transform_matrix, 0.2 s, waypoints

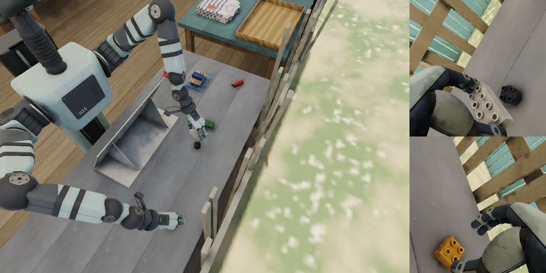R 623 -160 61, 0 0 -100, 80 60 0, 49, tips 13 9 104, 20 70 105, 5 70 105, -8 34 55. L 486 210 77, 0 0 -100, -99 17 -1, 58, tips 13 -6 105, 19 -78 107, 5 -76 105, -8 -35 48. Base. Camera 810 -232 945, -27 44 -86, 84 54 1
right matrix: -0.601 0.799 -0.003 0.623 0.799 0.601 0.003 -0.160 0.004 0.000 -1.000 0.061; gripper: 0.049; thumb: 0.013 0.009 0.104; index: 0.020 0.070 0.105; middle: 0.005 0.070 0.105; ring: -0.008 0.034 0.055
left matrix: -0.171 -0.985 0.005 0.486 -0.985 0.171 -0.004 0.210 0.003 -0.006 -1.000 0.077; gripper: 0.058; thumb: 0.013 -0.006 0.105; index: 0.019 -0.078 0.107; middle: 0.005 -0.076 0.105; ring: -0.008 -0.035 0.048
base: 0.000 0.000 0.000

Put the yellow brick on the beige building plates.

right matrix: -0.601 0.799 -0.002 0.623 0.799 0.601 0.003 -0.160 0.004 0.000 -1.000 0.062; gripper: 0.050; thumb: 0.013 0.008 0.105; middle: 0.005 0.070 0.106; ring: -0.008 0.034 0.056
left matrix: -0.128 -0.992 -0.001 0.464 -0.992 0.128 0.003 0.273 -0.003 0.001 -1.000 0.081; gripper: 0.043; thumb: 0.014 -0.036 0.100; index: 0.019 -0.069 0.108; middle: 0.005 -0.055 0.101; ring: -0.008 -0.036 0.047
